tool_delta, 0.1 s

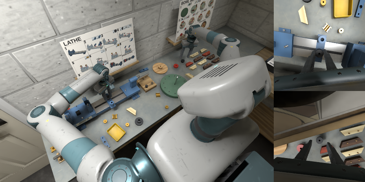R 441 856 989, -1 100 -1, 99 1 16, 59. L -188 825 529, 0 100 0, -60 0 -80, 33. Base. Camera 926, 1 82 58, 100 -1 0

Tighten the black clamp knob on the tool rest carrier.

R500500500 L500500500500500535495 B500500500
